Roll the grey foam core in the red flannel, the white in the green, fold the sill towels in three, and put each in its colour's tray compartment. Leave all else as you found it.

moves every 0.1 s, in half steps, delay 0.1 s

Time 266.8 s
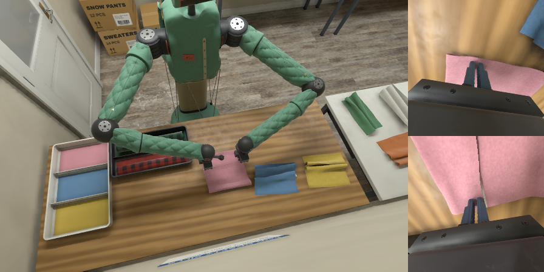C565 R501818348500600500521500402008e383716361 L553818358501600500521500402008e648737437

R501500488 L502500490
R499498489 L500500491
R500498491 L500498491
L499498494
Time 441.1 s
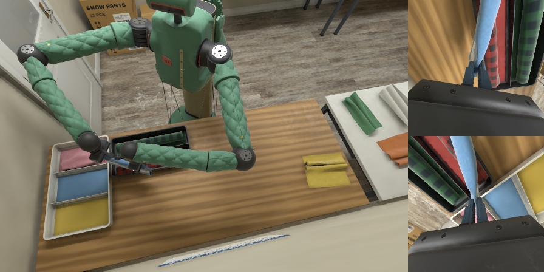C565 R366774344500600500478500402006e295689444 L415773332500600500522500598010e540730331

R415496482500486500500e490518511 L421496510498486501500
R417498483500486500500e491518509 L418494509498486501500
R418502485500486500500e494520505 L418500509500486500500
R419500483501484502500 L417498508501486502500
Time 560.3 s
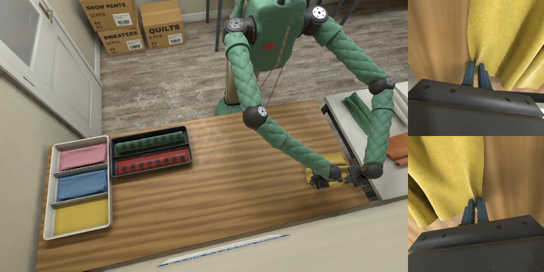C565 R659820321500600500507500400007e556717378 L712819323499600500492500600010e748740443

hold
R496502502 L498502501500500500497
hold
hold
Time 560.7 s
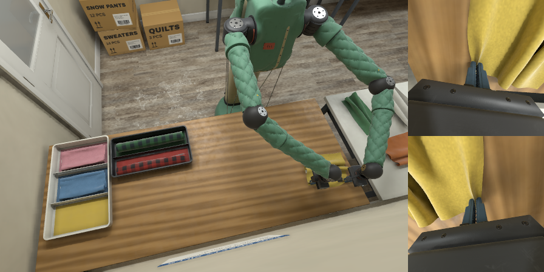C565 R659820321500600500507500400004e556717378 L712819323499600500492500600004e748740443

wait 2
R497492504 L497492504500500500505
R497480504 L498480505
R495460504 L498460505
R494442507499500498500 L499440507499500498500
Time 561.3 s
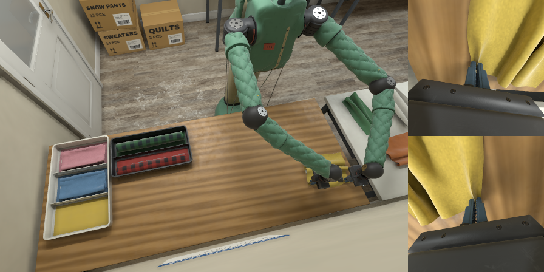C565 R659818321500600500507500400004e555716378 L712817324499600500492500600004e749739444

R493428512 L495426513
R491422518 L491422519e502472495
R490422522 L490422522
R489420523 L489422523
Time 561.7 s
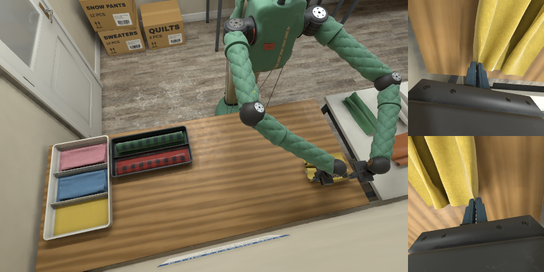C565 R658804323501600500507500400004e550707378 L711803326500600499492501600004e753734446

R489424525500498500500 L487424524
R489424523 L486426526502498499500
R489430523e497470504 L489426527
R489428525500498500500 L488426530500498500500e505474502
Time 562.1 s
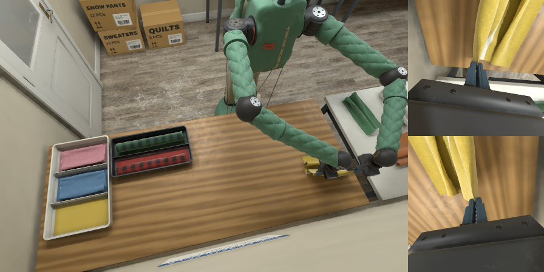C565 R656789328501600499508499400004e544698378 L709788331501600500492501600004e757727449

R488430526 L490428531501498502500e505474502
R486428526 L488426530e503474501
R485428529503498501500 L482430533500498500500
R485428534 L481428535500496500500
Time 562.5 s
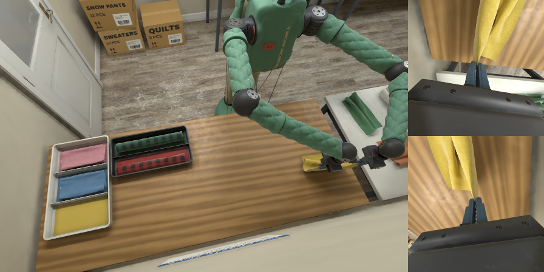C565 R654775333501600499509499400004e539688379 L707774337500600499491500600004e760721452

R483434539500496500500 L481436540
R480434542500496500500 L480436542502498499500
R478434543 L478438543502498499500
R478438543500498500500e496496500 L478440548500496500500e505480506
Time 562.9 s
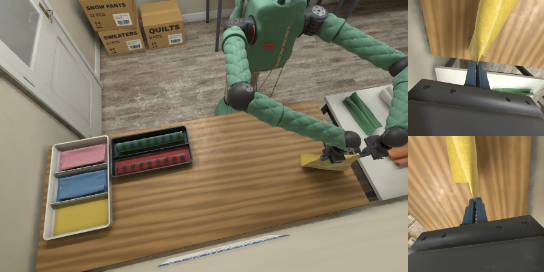C565 R651762340501600499512499401004e533679381 L704761345500600499489501599004e764716456

R477444541500496500500e484482508 L475442551500496500500e509480509
R478452543 L474442554500496500500e508482507
R477450541502496499500 L474444552503496501500
R477452546 L474444552
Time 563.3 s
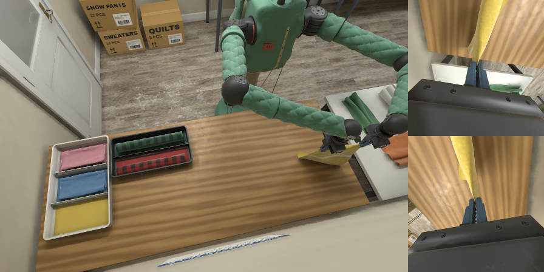C565 R647750350501600500514499401004e525671384 L699749356500600499485501599004e768710461

R474452548500496500500 L473448555500496500500
R472452553500496500500 L472450559500496500500
R472456557500496500500 L472454559
R472456559 L471456562503496501500e507486510
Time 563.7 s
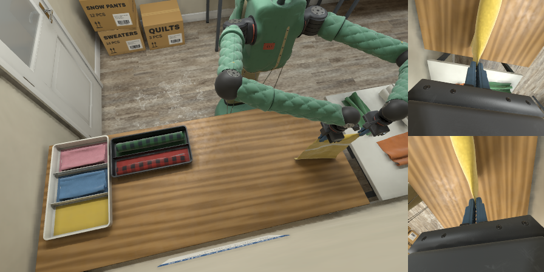C565 R641741360501600499516499401004e518666387 L694739368500600499483501599004e771707465

R471462562501496502500 L471462565e508486512
R472464564 L470466567500496500500
R470474563502496499500 L468472568
R471472560502496499500 L468472568500496500500
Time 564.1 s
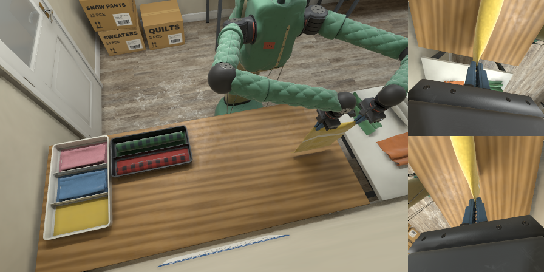C565 R637735371500600499518499402004e513662389 L689733379500600499481501598004e773704468

R468476559e477490513 L466476569
R470476563500496500500 L466480569e505494511
R471478565 L467480571503498501500e504490509
R470478567 L470480573
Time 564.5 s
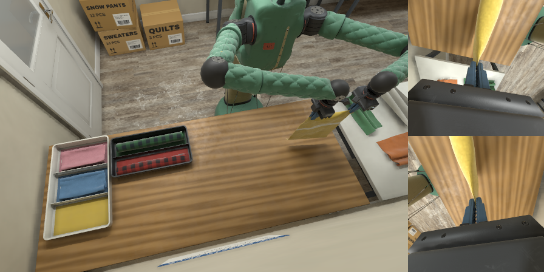C565 R630730385501600499521499402004e504657394 L681728395500600499479501598004e775702473

R471484566501498502500 L469484572500496500500
R470488569 L467486571
R470488569 L467486571
R469492570502498499500e480498509 L469492570
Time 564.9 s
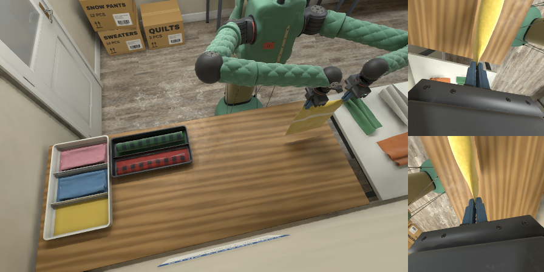C565 R625727399500600499522499402004e499654396 L676726409500600499477501597004e777700476

R470496567e482496508 L472496568e505496511
R474498558e487498506 L477498559
R482498546 L484498545
R488500530 L488498530
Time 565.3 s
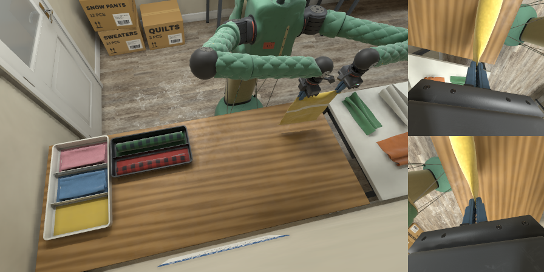C565 R620727410501600499522499403004e496653398 L671726421500600499478501597004e778699479

R493498514 L493498514
R496498506 L494498507
hold
hold
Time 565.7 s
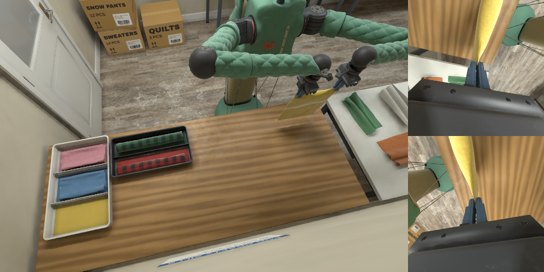C565 R619727412500600500522500403004e495652399 L671726423500600499478501597004e778699480

hold
hold
hold
hold
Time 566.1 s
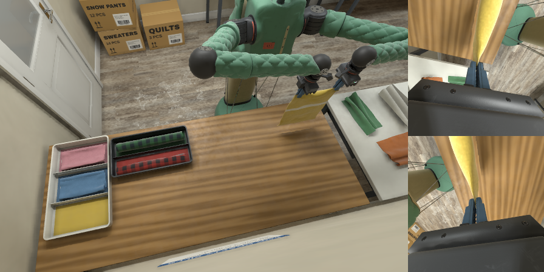C565 R619727412500600500522500403004e495652399 L671726423500600499478501597004e778699479

hold
hold
hold
hold
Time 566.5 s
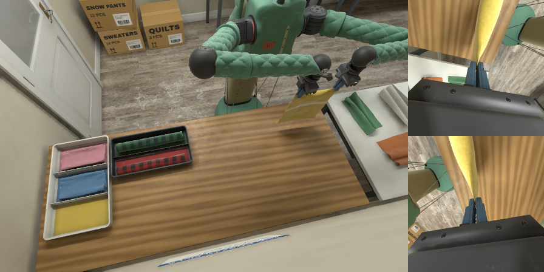C565 R619727412500600500522500403004e495652399 L671726423500600499478501597004e778699479

hold
hold
hold
hold
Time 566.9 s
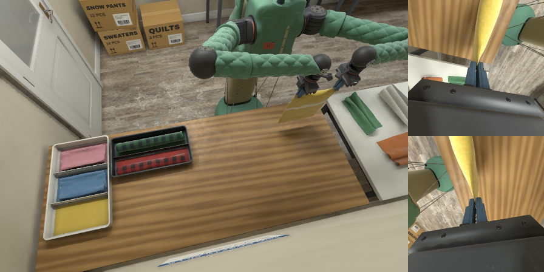C565 R619727412500600500522500403004e495652399 L671726423500600499478501597004e778699479

hold
R496508500 L497508499
R496520497 L498520496
R497538495 L499538494
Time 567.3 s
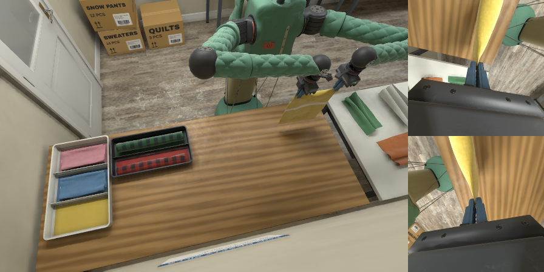C565 R619728412500600500522500403004e495653399 L671727423500600499478501597004e778699479

R500552491 L501552488
R503562479503500501500e516538477 L504560476503500501500
R507560464504500500500e518540476 L508562461505500502500
R509552449504500500500 L509556449507500501500
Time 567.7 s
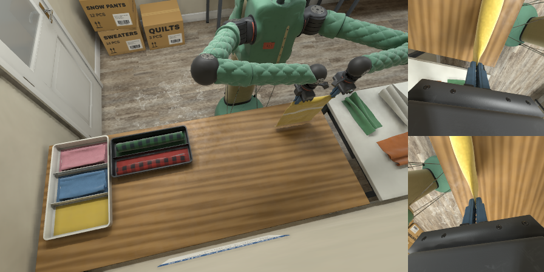C565 R620740409500600501522501403004e497658396 L672738419500600501478499597004e779705479

R508546441507500501500 L509550443507500501500
R508544437507500501500 L509546439507500501500e486524471
R511546438507500501500 L511542439505498502500
R511546439505500502500 L511542439504500500500
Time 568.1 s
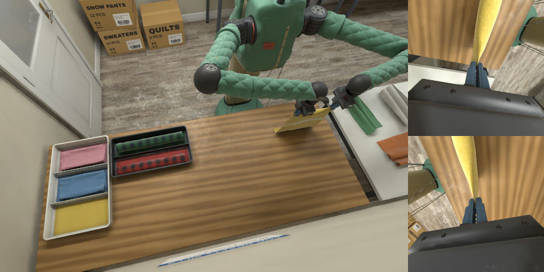C565 R623751394499600507522507403004e500668390 L675751405498600507477493597004e776711474

R512546441505500502500e529542478 L513544439504500500500
R512546441504500500500e528540480 L512546441504500500500
R510548440504500500500e528542480 L511546442504500500500
R509550439504500500500 L510548445504500500500
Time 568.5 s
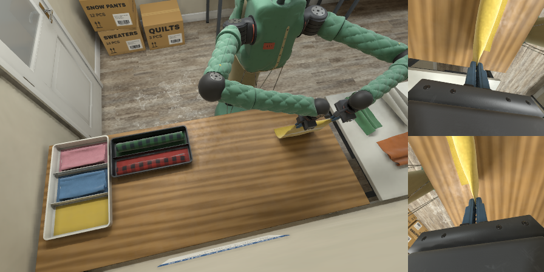C565 R626760383498599511522511403004e504673388 L677759394498599511478489597004e774715470

R511548439504500500500 L510550445504500500500
R512550441 L511550444503500501500
R512550441503500501500 L512550441503500501500e475524465
R512550441503500501500e540544481 L511548439503500501500e471520463
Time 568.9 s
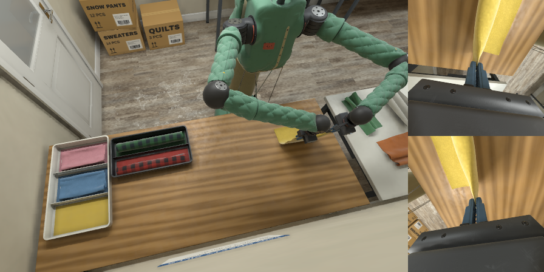C565 R628771370497599514522514404004e509681384 L680770382497599514478485596004e770720465

R514548445504500500500e543544482 L510546440503500501500
R512548446504500500500e545546483 L511548442504498500500
R510552447 L511552444504500500500
R510548445503500501500 L511550442503500501500
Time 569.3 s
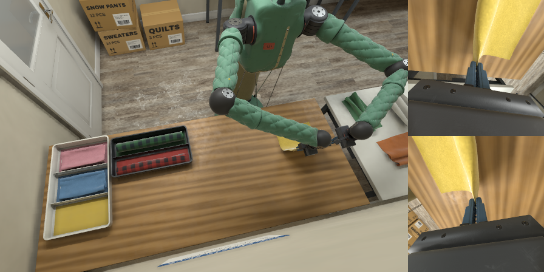C565 R631782359496598518522518404004e515689381 L683781369496598518477482596004e765724458

R509548443503500501500 L509548443503500501500
R509548443504500500500 L509548443503500501500e457524456
R510550440 L511548442503500501500e454522453
R511550438503500501500 L512546441503500501500
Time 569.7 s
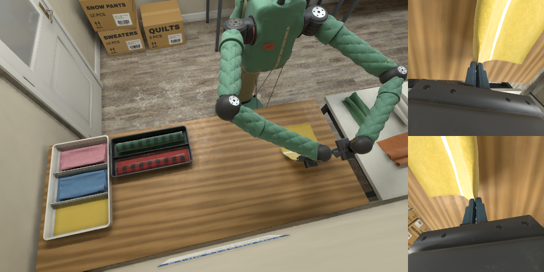C565 R634792346496598521522521405004e522697379 L686792357495598521478479595004e759729452

R512550441503500501500 L512546446504500498500
R512548441503500501500 L513546443502500499500
R511548442502500499500 L513546443502500499500
R510546447502500499500 L512544446503500501500
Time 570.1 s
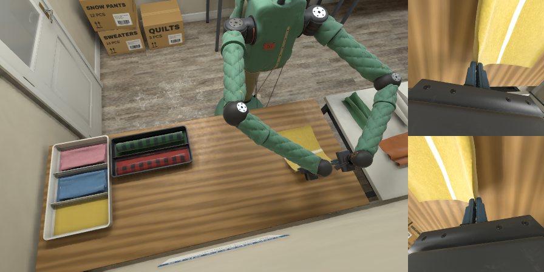C565 R637803333495597524521524405004e531706378 L689803345495597523478476595004e751733444

R510538451502500499500 L508538452
R508526465 L505528464
R505514478500500500500 L502516477500500500500e458510467
R500504491 L499506489
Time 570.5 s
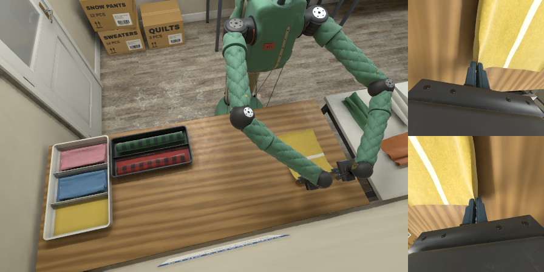C565 R639812324495597525521526406004e541715377 L691811335494597525478474594004e743737437

hold
R496496502
hold
hold
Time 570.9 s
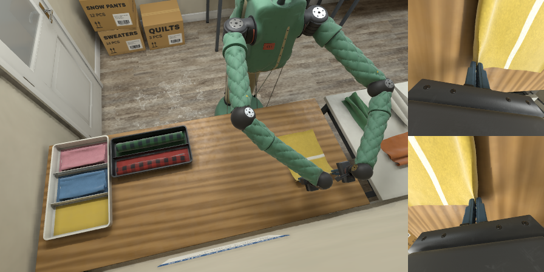C565 R639812323495597525521525406004e541715377 L691811334494597525478475594004e742737437

hold
hold
R496492506496500500500 L496492506496500497500
R496488511490500498500 L496486511489500496500
R494480516480500496500 L494478516482500495500
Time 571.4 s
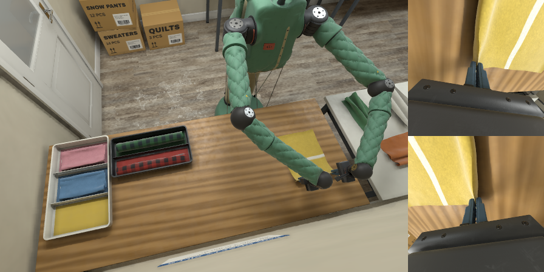C565 R639811324495597523521524405004e541715377 L691811334495597523478476595004e742737437

R493476523475500494500 L494472520476500496500
R491470528472500493500e470464501 L493470528473500495500
R494472534471500494500 L491470533471500494500
R493472536471500494500 L489472538471500494500
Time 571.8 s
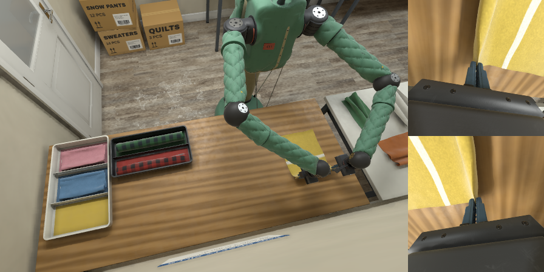C565 R638807328499600506522506403004e532707377 L690806339499600506478494597004e751734444

R490478540472500493500 L490476540471500494500
R487482539472500493500 L490482540472500493500
R486486542472500493500 L489488543472500493500
R487494543472500493500 L487494543473500495500e528504536
